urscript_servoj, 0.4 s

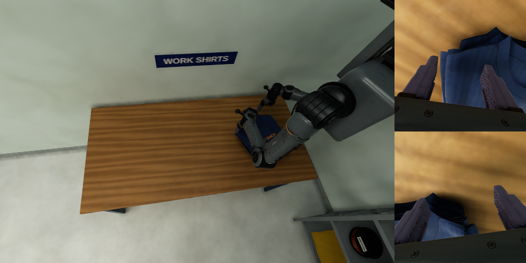R joints -4 4 -19 80 -10 -74 -151, 361 -145 107, 0 0 -100, -1 -100 0, 94. L joints -9 15 -29 89 -29 -71 -121, 289 135 111, 0 0 -100, -1 -100 0, 64. Torso joints 742. Base. Camera -27 792 1271, 35 -28 -89, -50 -86 8
servoj([-0.0766, 0.0755, -0.3238, 1.3920, -0.1738, -1.2906, -2.6374]) # right
rq_move(1) # right
servoj([-0.1508, 0.2679, -0.5105, 1.5496, -0.4997, -1.2461, -2.1181]) # left
rq_move(82) # left
set_torso([0.742])
set_base([0.000, 0.000, 0.0000])

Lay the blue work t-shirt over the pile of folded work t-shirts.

servoj([-0.1668, 0.2912, -0.5464, 1.5618, -0.4724, -1.2292, -2.1042]) # left
